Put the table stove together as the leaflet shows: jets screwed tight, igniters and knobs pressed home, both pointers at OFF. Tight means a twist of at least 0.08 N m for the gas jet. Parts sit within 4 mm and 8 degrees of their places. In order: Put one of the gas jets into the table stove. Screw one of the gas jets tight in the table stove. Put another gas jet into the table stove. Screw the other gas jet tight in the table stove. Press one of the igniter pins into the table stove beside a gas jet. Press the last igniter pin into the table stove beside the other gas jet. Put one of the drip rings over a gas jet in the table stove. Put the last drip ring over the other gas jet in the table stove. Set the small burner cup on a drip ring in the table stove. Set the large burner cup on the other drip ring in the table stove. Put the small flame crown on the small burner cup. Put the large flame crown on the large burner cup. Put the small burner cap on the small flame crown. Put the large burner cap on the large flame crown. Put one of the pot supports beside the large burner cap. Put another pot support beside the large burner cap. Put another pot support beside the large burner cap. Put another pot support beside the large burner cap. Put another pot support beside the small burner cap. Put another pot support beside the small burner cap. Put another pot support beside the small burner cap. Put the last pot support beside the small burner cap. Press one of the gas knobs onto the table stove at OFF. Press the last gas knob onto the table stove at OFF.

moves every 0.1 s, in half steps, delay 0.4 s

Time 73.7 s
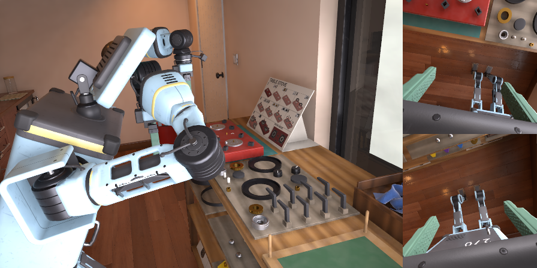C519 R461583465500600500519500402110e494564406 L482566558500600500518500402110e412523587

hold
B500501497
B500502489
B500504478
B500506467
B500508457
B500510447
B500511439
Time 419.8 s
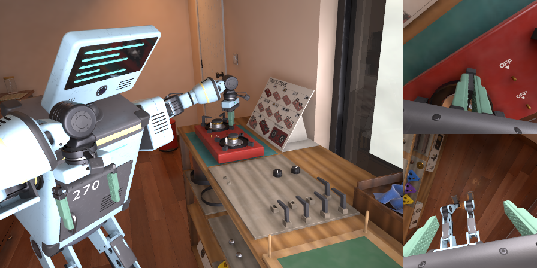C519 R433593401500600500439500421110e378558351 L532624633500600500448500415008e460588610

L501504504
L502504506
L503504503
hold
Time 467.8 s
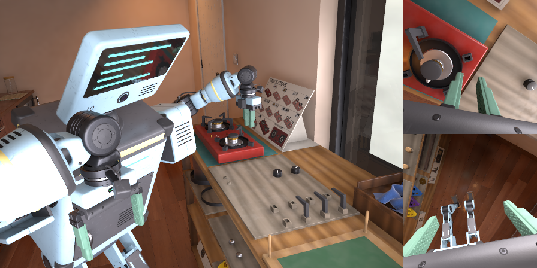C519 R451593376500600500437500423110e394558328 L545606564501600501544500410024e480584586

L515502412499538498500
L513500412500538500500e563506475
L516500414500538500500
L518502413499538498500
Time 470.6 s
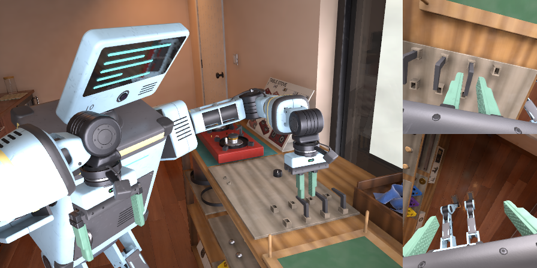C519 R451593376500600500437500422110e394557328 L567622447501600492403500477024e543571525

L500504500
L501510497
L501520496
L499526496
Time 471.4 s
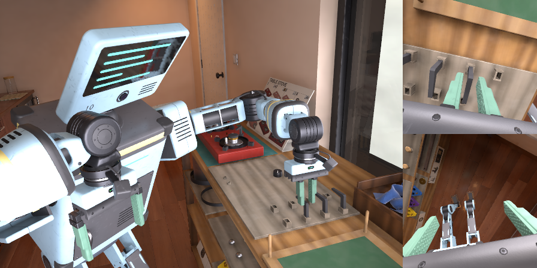C519 R451593376500600500437500422110e394557328 L567627446502600492403500477024e543572524

L500514500
L499508498
L499504498
hold
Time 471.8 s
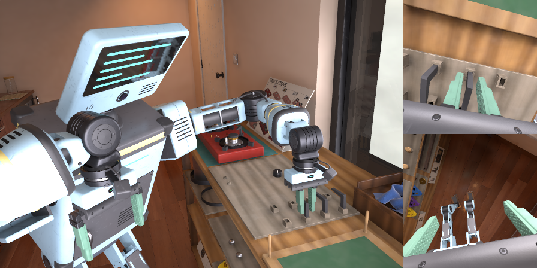C519 R451593376500600500437500422110e394557328 L567633446502600492403500477024e544572523

hold
hold
L500500500500500500476
hold
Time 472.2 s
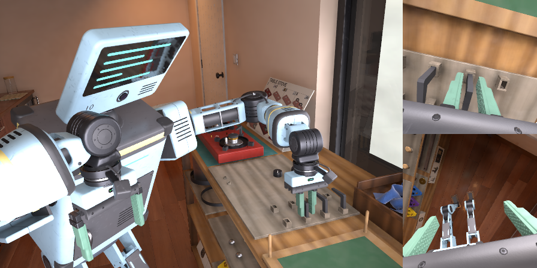C519 R451593376500600500437500422110e394557328 L567634445502600492403500477024e544572523

hold
hold
hold
hold
hold
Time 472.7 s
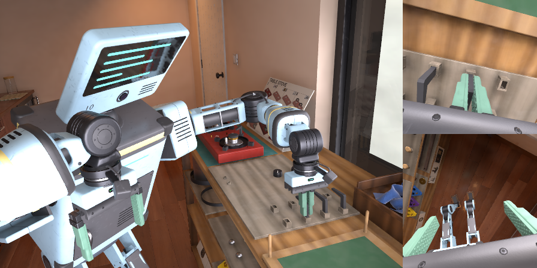C519 R451593376500600500437500422110e394557328 L567634445502600492403500477008e544572523

hold
L499480503
L496456508500498500500
L495432521500496500500
L493418534503494501500
L493412545505490502500
L491418552505488502500
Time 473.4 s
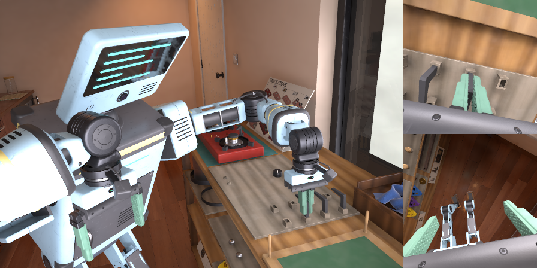C519 R451593376500600500437500423110e394557328 L567630446502600492403500476008e543570524

L490432567505486502500
L488450581504484501500
L485474588503484501500
L485492595503482501500
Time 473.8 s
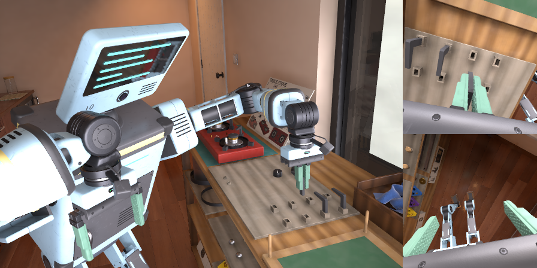C519 R451593376500600500437500422110e394557328 L565613455501600494405500470008e540565531

L484498599503482501500
L483498602501484502500
L483498602501484502500
L485500601503482501500
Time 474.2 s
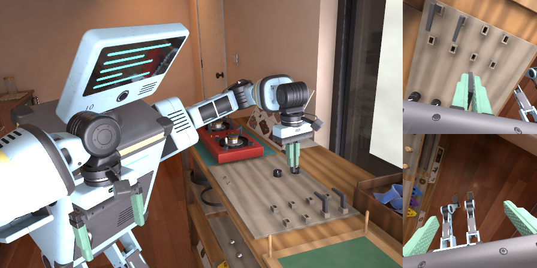C519 R451593376500600500437500422110e394557328 L562606473502600496409500458008e534567546

L486500598503482501500
L486498592503484501500
L488498579503486501500
L491498563503488501500e468526528
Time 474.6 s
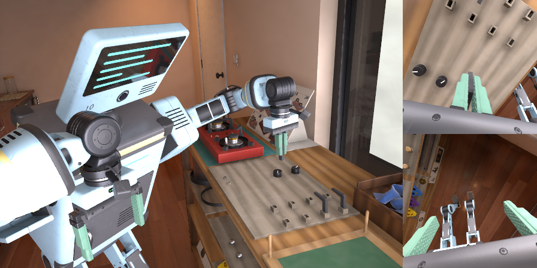C519 R451593376500600500437500422110e394557328 L559605495501600497415500447008e524576561

L494498555500490500500e469512526
Re498498501 L492500562500490500500e456502533
Re500502500 L487502583503486501500e440500540
Re500502500 L482500600503484501500e429498544
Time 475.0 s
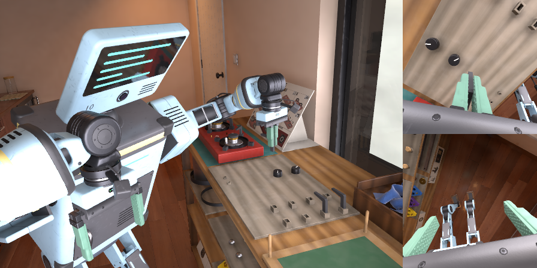C519 R451593376500600500437500423110e394557328 L556605512501600498421499438008e515585569

L482496604500482500500e425496540
L483496602500482500500e427494534
Re502504499 L485494601503484501500e434492528
L484498599503484501500e440492521
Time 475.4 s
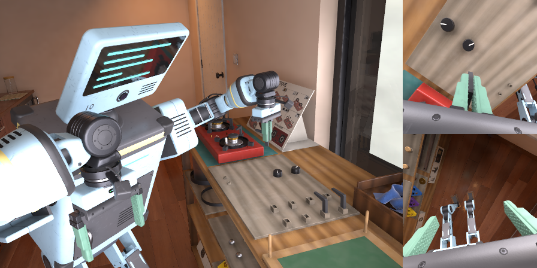C519 R451593376500600500437500422110e394557328 L554605529501600498428499431008e503585577

L484498597503482501500
L486500596500482500500e448496514
L486510596500484500500
L488524579503486501500
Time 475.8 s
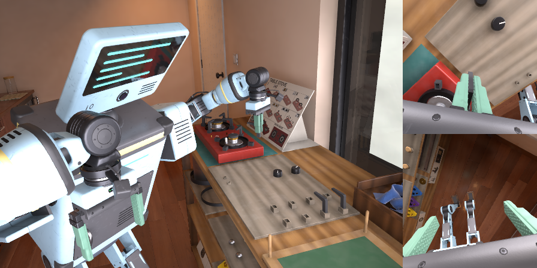C519 R451593376500600500437500423110e394558328 L550605551500600499437499422008e489584584

L491546546
L496556518
L499544504500498500500
L500526500
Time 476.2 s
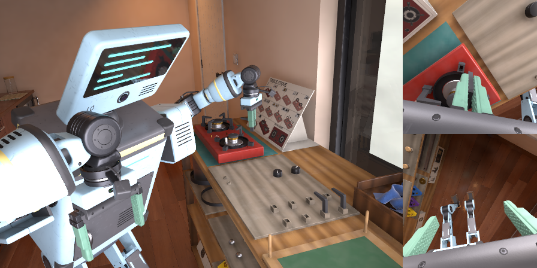C519 R451593376500600500437500422110e394558328 L547607571500600499447499415008e479584586

hold
hold
L499500498
hold
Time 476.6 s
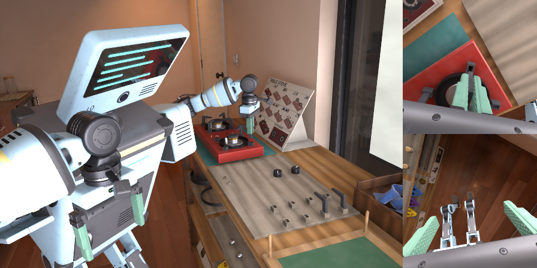C519 R451593376500600500437500423110e394558328 L546616573500600500448499414008e475586587

L500502500
L502504499
L502506499
L502508499
L502508499
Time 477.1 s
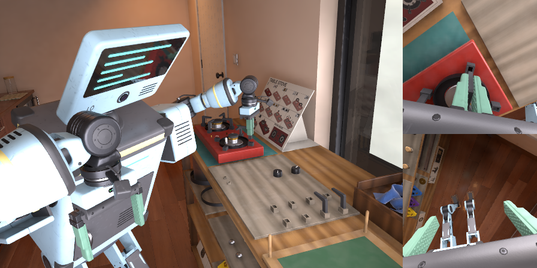C519 R451593376500600500437500422110e394558328 L546617573500600499448499414008e475586587

L502508499
L500506500
L498506501
L500506500
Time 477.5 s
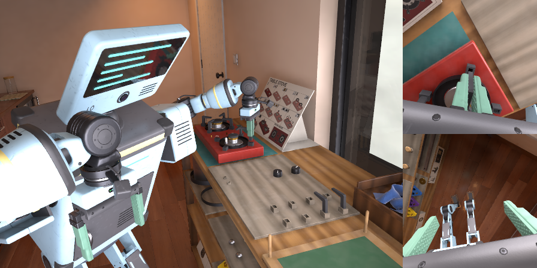C519 R451593376500600500437500422110e394558328 L547618573500600499448499414008e475587587

L500508500
L500508500
L500508500
L500510500
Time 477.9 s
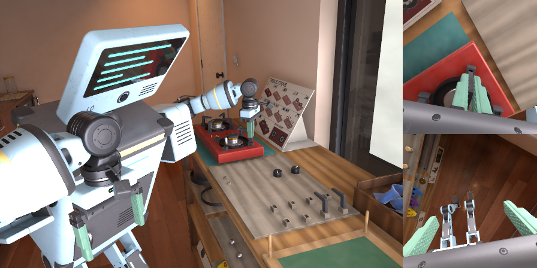C519 R451593376500600500437500422110e394558328 L547620573500600499449499414008e474587587

L500508500
L500508500
L498508501
L498508501
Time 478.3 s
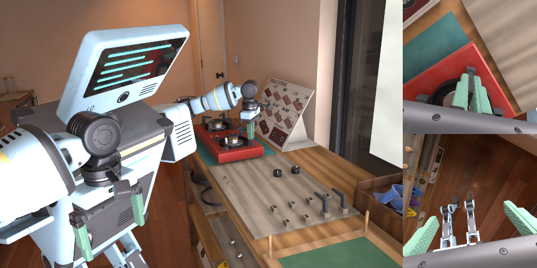C519 R451593376500600500437500422110e394558328 L547622573500600499448499414008e474588587

L500508500
L500508500
L500508500
L500500500
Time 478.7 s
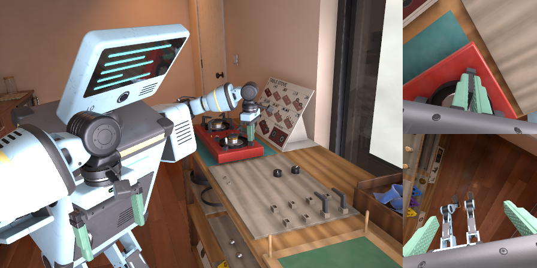C519 R451593376500600500437500422110e394558328 L547624573500600499448499414008e473588587

hold
hold
hold
hold
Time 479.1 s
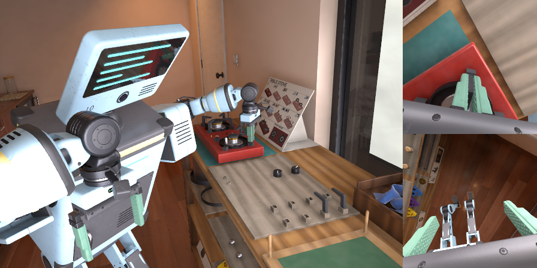C519 R451593376500600500437500422110e394558328 L547624573500600500448500414008e474588587

hold
L500500500500500500516
hold
hold
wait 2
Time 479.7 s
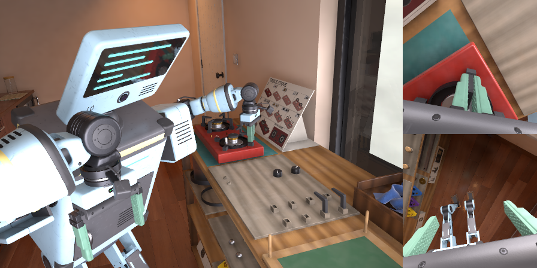C519 R451593376500600500437500422110e394558328 L547624573500600500448499414012e474588587

hold
L500480500
L499458498
L500434489500502500500
L506422476500506500500
L516432450500510500500
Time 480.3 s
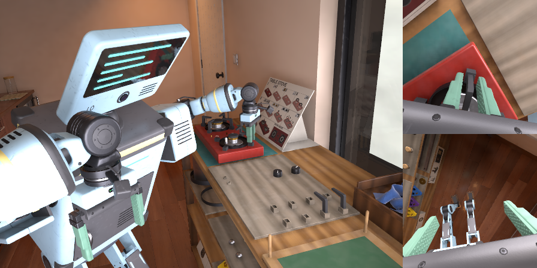C519 R451593376500600500437500422110e394558328 L547624573500600500448499414024e474588587

L524454425500514500500e555482489
L528478411500516500500
L528494407499518498500
L527502403499518498500
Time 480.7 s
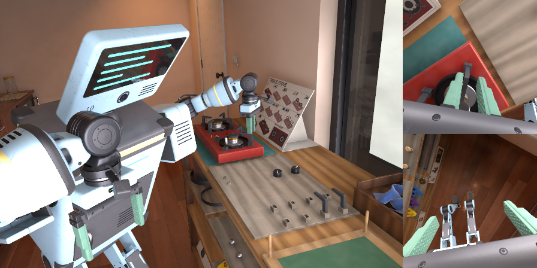C519 R451593376500600500437500422110e394558328 L548609569500600499446500416024e481585586

L528502405497518499500e563504475
L526504406497518499500
L527502403497518499500
L527504403497518499500e567496461
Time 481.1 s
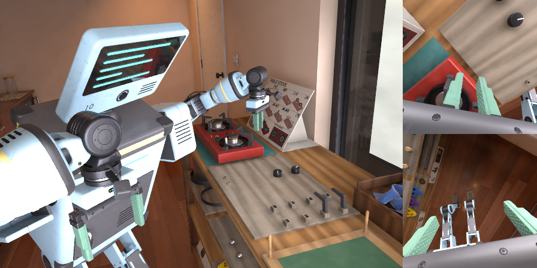C519 R451593376500600500437500422110e394557328 L553605550501600499436500423024e493583582

L528504405497518499500
L528504407499516498500
L530500406497516499500
L530504406497518499500
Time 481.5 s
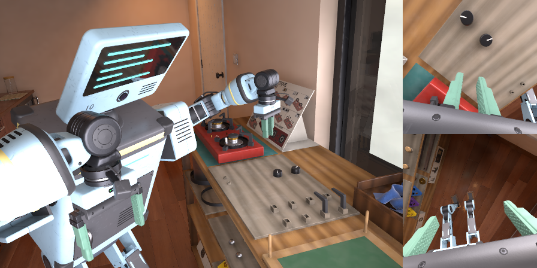C519 R451593376500600500437500422110e394557328 L558606532501600498428500431024e504583577

L530506405497518499500e555478444
L528504405499518498500
Re498498501 L525502408499518498500e547472441
L526504406497518499500
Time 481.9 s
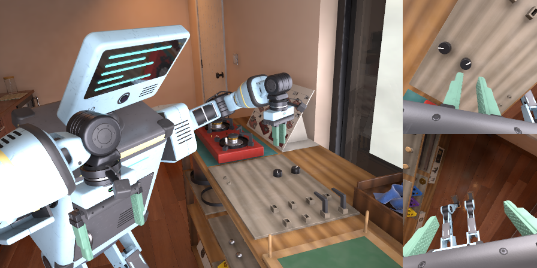C519 R451593376500600500437500423110e394558328 L565606512502600497419500441024e518581567

L528500405497516497500
L525508404497518499500
L526508406497518499500
L528506405497518499500
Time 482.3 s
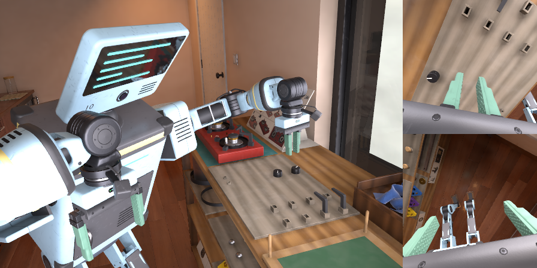C519 R451593376500600500437500422110e394557328 L571607489502600496411500454024e532575551

L528506407497516499500
L525520415497516499500
L519538429497514499500e516496439
L512556457
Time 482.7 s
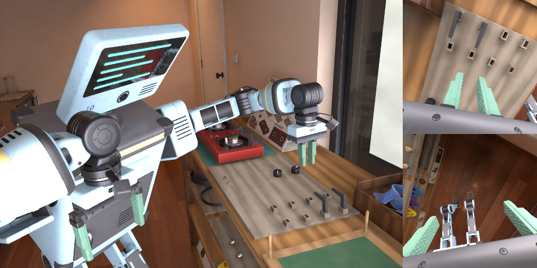C519 R451593376500600500437500422110e394557328 L577608468502600494406500466024e540571534

L504564482
L499554498
L500532500497500499500
L500514500
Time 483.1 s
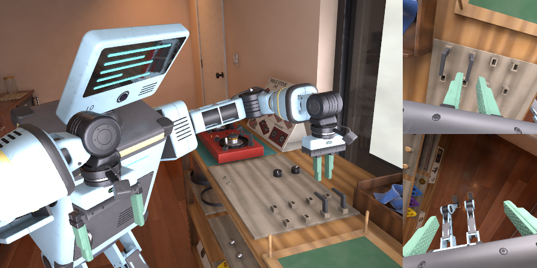C519 R451593376500600500437500422110e394557328 L582614451501600493403499476024e544570521

hold
hold
L498504501
L498510501
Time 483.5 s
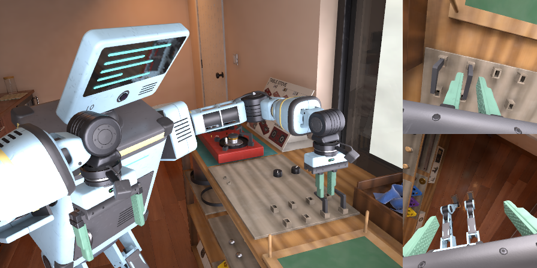C519 R451593376500600500437500422110e394557328 L582624450502600492403500476024e544572522

L500518500e501496497
L502526499
L501528497e501494497
L501530497
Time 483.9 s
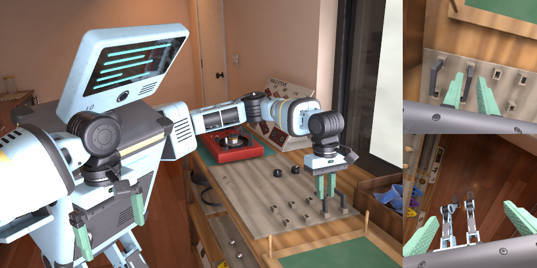C519 R451593376500600500437500422110e394557328 L582625450502600492403500476024e544573522

L501524497
L500520500
L500514500
L500510500
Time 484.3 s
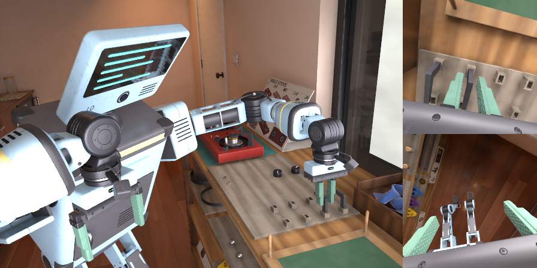C519 R451593376500600500437500423110e394557328 L582630450502600492403500476024e544572522

hold
hold
hold
L500500500500500500476
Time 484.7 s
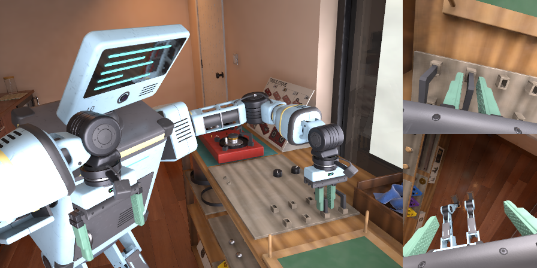C519 R451593376500600500437500423110e394557328 L582634449502600492403500476024e544573521

hold
hold
hold
hold
hold
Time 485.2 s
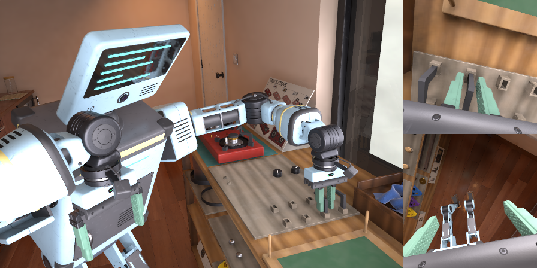C519 R451593376500600500437500422110e394557328 L582634449502600492403500476008e544573521

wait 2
L498480501
L498456505500498500500
L492434518502486499500
L485426531503474501500
L483432536503466501500
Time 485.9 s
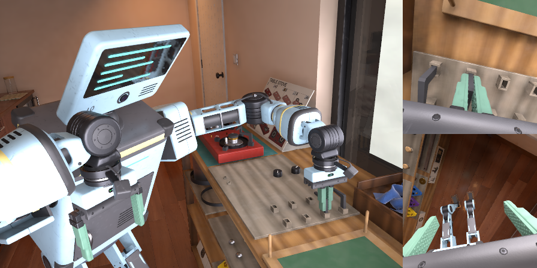C519 R451593376500600500437500422110e394557328 L582633449502600492403500476008e544573521

L484442538503462501500
L482450538503462503500e489492529
L481452543503462503500
L479460543503462503500
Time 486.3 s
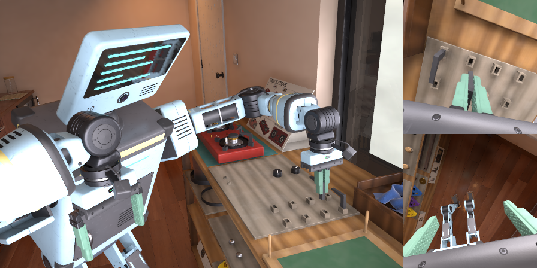C519 R451593376500600500437500422110e394557328 L579619455503600493408500460008e542567527

L478468544503460501500
L475482549503460501500
L475492554501462502500
L473496554501462502500
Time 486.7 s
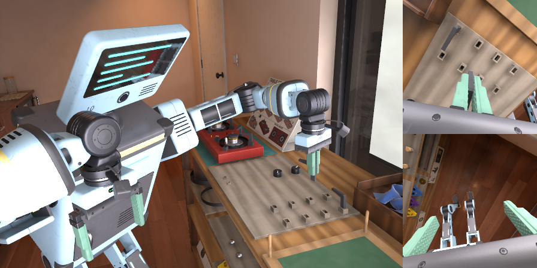C519 R451593376500600500437500422110e394557328 L575608464503600496423500436008e539565534

L473498554501460502500
L472498552500460500500
L472498552500462500500
L474498552501462502500
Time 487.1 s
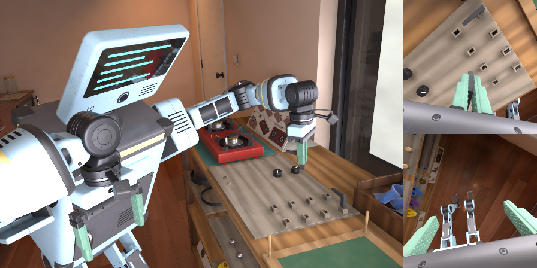C519 R451593376500600500437500422110e394557328 L570606475503600498445500416008e535567544

L474498552501462502500
L474498552501462502500
L472500552501460502500
L473500554500460500500
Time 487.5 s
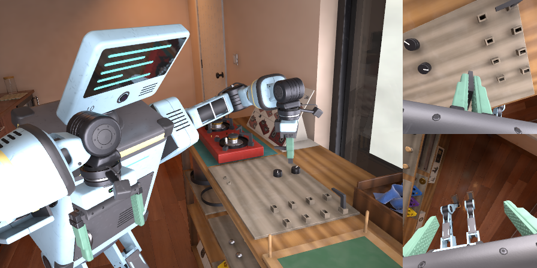C519 R451593376500600500437500422110e394557328 L564605486504600499472500404008e529571554

L473500556500462500500
L475500556501462502500
L474502552501462502500
L476502547501466502500e471524525
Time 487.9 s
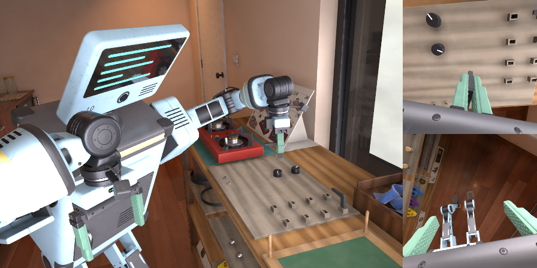C519 R451593376500600500437500422110e394557328 L558605498503600500501499400008e523578562

Re498498501 L481500541500470500500e469512526
L482500538500472500500e469502526
Re501500502 L478500544501468502500e459500529
L475496549500464500500e454496531
